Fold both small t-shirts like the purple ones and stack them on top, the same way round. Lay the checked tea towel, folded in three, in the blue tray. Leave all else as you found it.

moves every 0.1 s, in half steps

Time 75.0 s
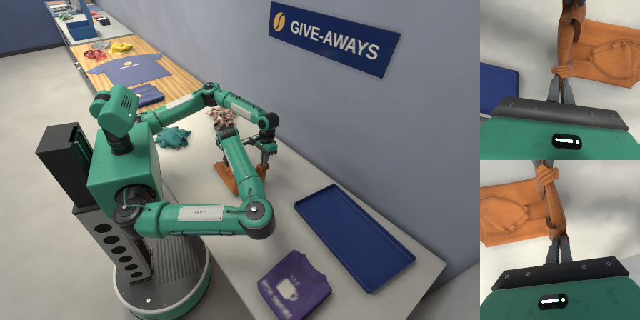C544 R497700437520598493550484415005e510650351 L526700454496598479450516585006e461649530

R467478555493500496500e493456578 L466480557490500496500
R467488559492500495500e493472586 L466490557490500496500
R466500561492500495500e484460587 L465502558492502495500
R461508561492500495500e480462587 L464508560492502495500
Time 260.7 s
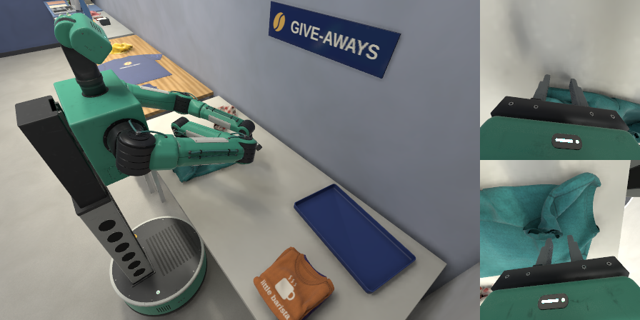C544 R428725488500600500416500446030e501659432 L507733494500600500416500446040e423665533

hold
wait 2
R497502498 L494498506
R498506496 L490500512
R498510496 L485500519
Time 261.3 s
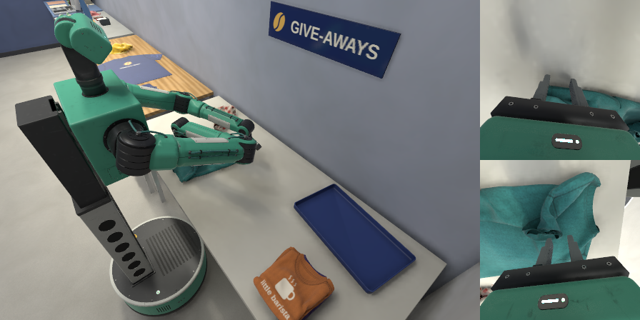C544 R428726488500600500416500446030e501659432 L506734496500600500416500446040e422666534

R497512498 L485500524
R497512498 L485500524
R498510496 L483500523
R498512496 L485500524e490494520
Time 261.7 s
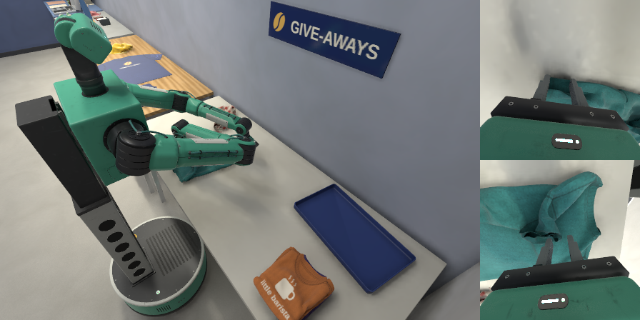C544 R428729488500600500416500446030e500660431 L503734501500600500416500446040e418666539

R498514496 L485500524
R497514498 L485500524
R498514499 L483500523
R498512499 L483498523
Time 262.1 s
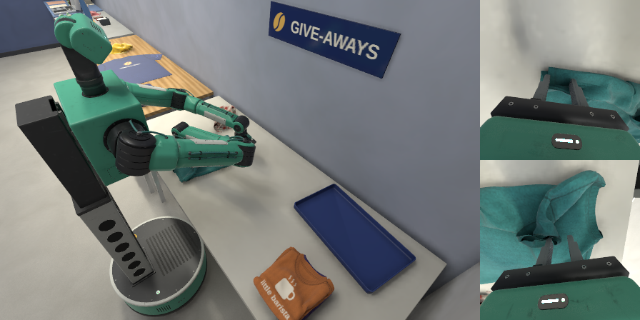C544 R428732487500600500416500446030e500662431 L500734506500600500416500446040e415665543

R501512498 L483496523
R499510497 L482496524
R498508499 L482496524
R497506501 L480498523
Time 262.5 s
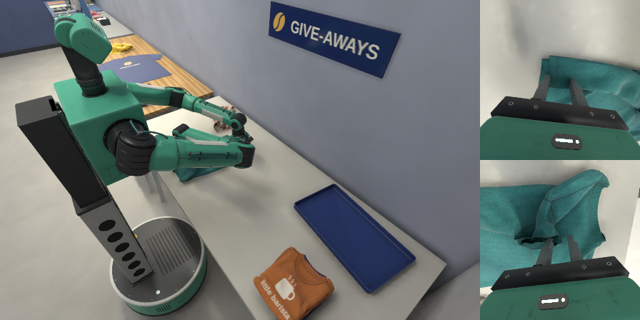C544 R428734487500600500416500446030e499663430 L496734512500600500416500446040e411665548

R498506499 L480500523
R498506499 L484498518
R500504500 L490496512
L494498506
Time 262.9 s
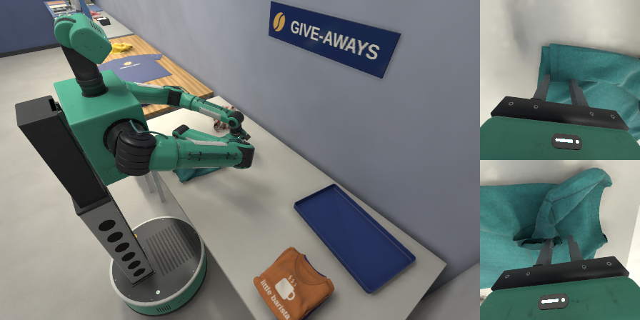C544 R428736487500600500416500446030e499664430 L493734516500600500416500446040e408665551

R499500497
L498498499
hold
R498500499500502500493
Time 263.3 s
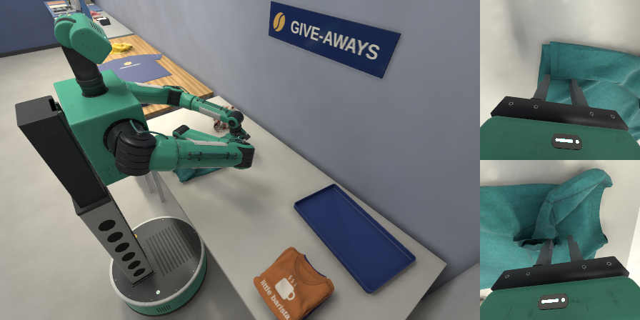C544 R428736487500600500416500446030e499664430 L493734516500600500416500446040e408665551

L498494499
R498498499500500500493 L497488501
R498498499 L496482502
R498498499501500498493 L495480504
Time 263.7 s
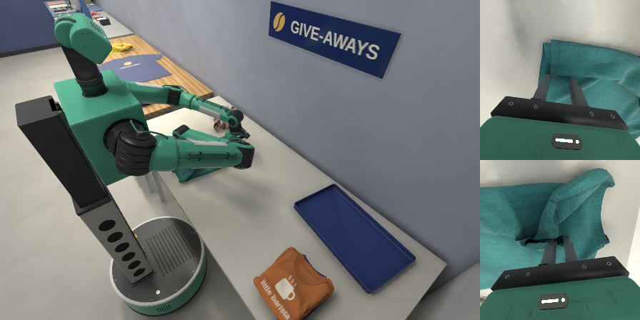C544 R428736487500600500415500447016e499664430 L493732516500600500416500446040e407665552

L495476504
R498500499500500500497 L495474504
L495478504
R498500499500500500497 L495486504
